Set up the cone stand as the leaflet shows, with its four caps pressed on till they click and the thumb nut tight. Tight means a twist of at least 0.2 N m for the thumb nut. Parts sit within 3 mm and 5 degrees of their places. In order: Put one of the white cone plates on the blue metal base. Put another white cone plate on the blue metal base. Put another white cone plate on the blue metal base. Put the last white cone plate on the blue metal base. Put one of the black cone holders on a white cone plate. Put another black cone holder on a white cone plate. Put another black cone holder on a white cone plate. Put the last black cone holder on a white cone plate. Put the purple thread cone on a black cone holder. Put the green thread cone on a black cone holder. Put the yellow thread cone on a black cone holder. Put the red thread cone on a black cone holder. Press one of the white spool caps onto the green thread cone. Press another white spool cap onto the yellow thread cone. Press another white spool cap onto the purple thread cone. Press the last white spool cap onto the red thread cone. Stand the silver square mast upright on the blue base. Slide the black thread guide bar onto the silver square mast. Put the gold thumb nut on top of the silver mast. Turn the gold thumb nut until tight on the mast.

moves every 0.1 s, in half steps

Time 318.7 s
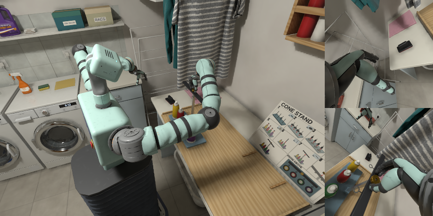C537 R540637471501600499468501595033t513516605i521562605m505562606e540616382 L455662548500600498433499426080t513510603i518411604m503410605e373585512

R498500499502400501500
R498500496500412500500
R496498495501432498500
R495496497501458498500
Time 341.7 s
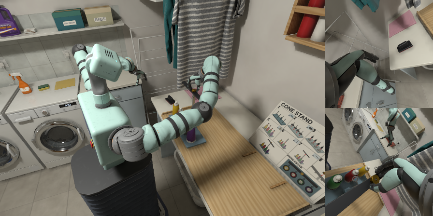C537 R541638471500600501431500573033t512517605i520562606m505562605e535617393 L455662548500600498433499426080t513510603i518411604m503410605e373584512

hold
Ri500493500
Rt500505500i500493500m500495500
Rt500502500i500493500m500495500
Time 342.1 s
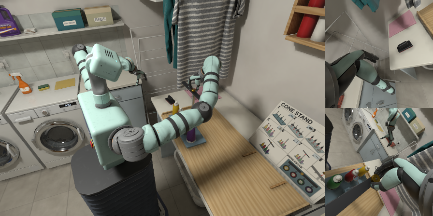C537 R541638471500600501431500573022t512522605i520555606m505556605e535617393 L455662548500600498433498426080t513510603i518411604m503410605e373584512

Rt501500500i500499499m500495500
R501498498500508500500t501512497i499494498m500497498
R509498501500520500500t502524492i498490496m500493496
R510496500500534500500t503528489i498487495m500491495
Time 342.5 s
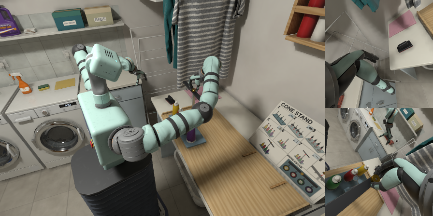C537 R542638471500600500435500576019t512522605i520553606m505554605e536617392 L455662548500600498433499426080t513510603i518411604m503410605e373584512

R504496498500548500500t503525490
R501496496500558500500t504525490i497485495m499488495
R499496494500560500500t505527489i496484494m499486494
R501496496500558500500
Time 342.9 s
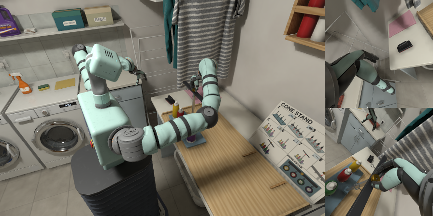C537 R542638471500600499473501596017t511524604i521553606m505555605e540616383 L455662547500600498433499426080t513510603i518411604m503410605e373584512

R501498498501558498500t505528488
R500498497503544500500i497483494
R501496496502520501500
hold
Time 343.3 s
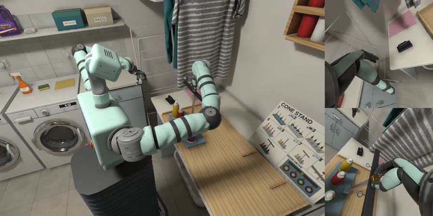C537 R541638471500600500504500600017t511524604i521553606m505555605e541613379 L454662548500600498433499426080t513510603i518411604m503410605e373585512

hold
hold
R495496494500496500500t503515495i498492497m500493497
R490496493500490500500t500501500i499500500m500499500
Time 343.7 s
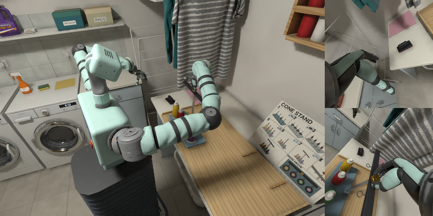C537 R540638471500600500502500600018t511523604i521553606m505555605e541613379 L455662548500600498433498426080t513510603i518411604m503410605e373585513

R492496494500472500500t500499500i500501500m500501500
R495496497498452499500t500499500i500502500m500502500
R498498496498428499500t500499500i500502500m500502500
R500498497500416500500t500498500i500502500m500503500
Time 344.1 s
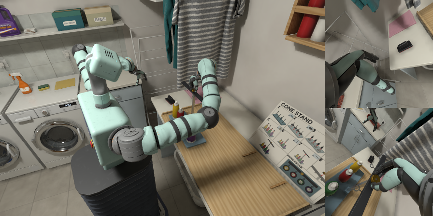C537 R541638470501600499459501591023t511521605i521556606m505557605e539616384 L455662547500600498433499426080t513510603i518411604m503410605e373585512

R498498499502444501500t500494500i500508500m500508500
Rt501495500m500506500
Ri499505500m500502500
R499496494501500498500t501499500
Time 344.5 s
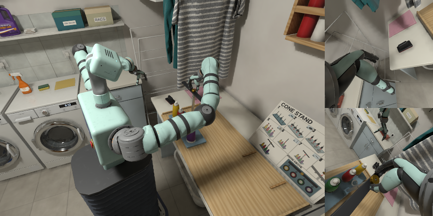C537 R541638471500600500445500583034t512516605i520562606m505563605e538617389 L455662548500600498433498426080t513510603i518411604m503410605e373584512

R499498494t501500500
Rm501500500
Rt501504500i500495499m501498500
Rt501510500i500493499m500492500
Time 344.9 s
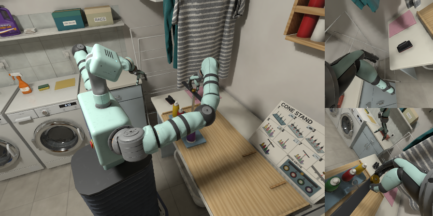C537 R541638471501600501445500583030t512518605i520560605m506561605e538617388 L455662548500600498433498426080t513510603i518411604m503410605e373584512

Rt500508500
Rt500505500i500496500m500495500
Rt500500499i500501500m500499500
Rt501515495i499494498m500494497
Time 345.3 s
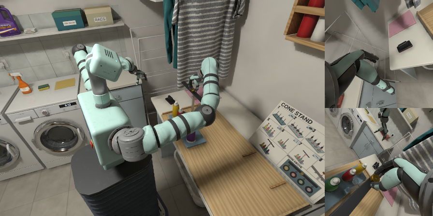C537 R541638471501600501445500583022t513522605i520557605m505556606e538617388 L455662548500600498433499426080t513510603i518411604m503410605e373584512

Rt503529488i498487496m499487494
Rt505537481i498481493m499482491
R500496497500502500500t505535482
R504494498500514500500i497481493m500481491
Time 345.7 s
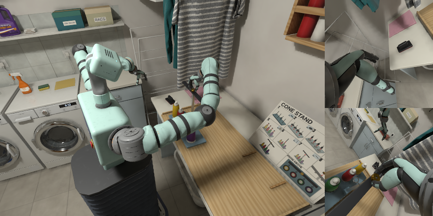C537 R541638471501600500447500585017t513526604i521555605m505555605e538617388 L455662548500600498433498426080t513510603i518411604m503410605e373584512

R507494500500528500500
R506496499500544500500t505533484i496483494m499482492
R502496497500556500500t505531485i497484494m497483492
R499496494500560500500t506529487i498486495m496484493
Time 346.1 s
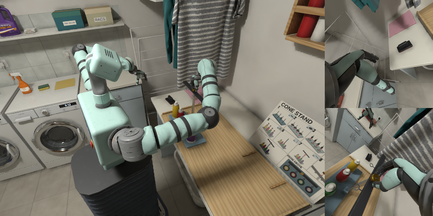C537 R542638471501600499480501598017t509525604i520555605m507555605e540616383 L455662548500600498433499426080t513510603i518411604m503410605e373584512

R501496496502556501500t508526489i499488496m497485494
R500496497502534501500t509525490m498486494
Rt509523491i498489497m500489495
Rt509522492
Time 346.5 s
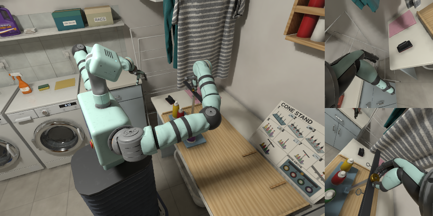C537 R541638471500600500500500600016t509525604i521555605m506554605e541613379 L455662548500600498433499426080t513510603i518411604m503410605e373585512

Rt509521493i497490497m499490496
Rt507516495i498492498m499493497
R492496494500498500500t502506499i499497499m500497499
R487496493500490500500t499500500i501500500m501501500
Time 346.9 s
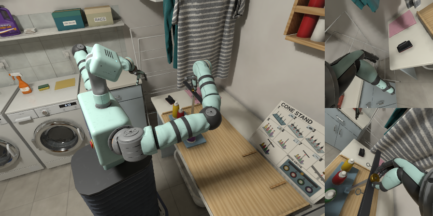C537 R540638471500600500498500600018t509524604i521555605m505554605e541613379 L455662548500600498433499426080t513510603i518411604m503410605e373585512

R492496494500472500500t500499500i500501500m501502500
R498496496500454500500t500499499i500502500m500502500
R500498497500436500500t500499499i500503500m500502500
R500498497500426500500t501494500i500506500m500505500
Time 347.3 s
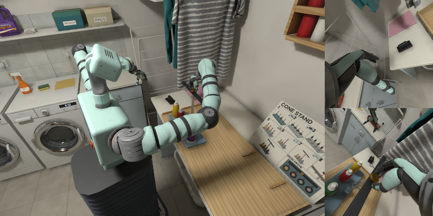C537 R541638471500600500459500591023t509522604i521559605m506557605e539616384 L455662548500600498433499426080t513510603i518411604m503410605e373585512

R500498497501434498500t502493500i499506500m500506500
R498498499501452498500t502495501i499503500
R498498496500474500500t502498500i499500500
hold
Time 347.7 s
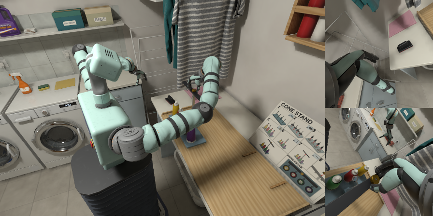C537 R541638471500600501433500575033t512516604i520563605m506562605e536617392 L455662548500600498433498426080t513510603i518411604m503410605e373584512

Rt501500500
hold
hold
Rt501503500i500496500m500496500
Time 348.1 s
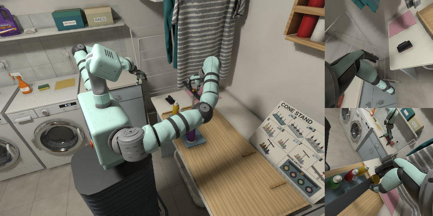C537 R541638471500600500434500575033t512516604i520562605m506562605e536617392 L455662548500600498433499426080t513510603i518411604m503410605e373584512

Rt501509500i500491500m500491500
Rt501505500i500498500m500498500
Rt500499500i500499500m500499500
Rt500498500i500495500
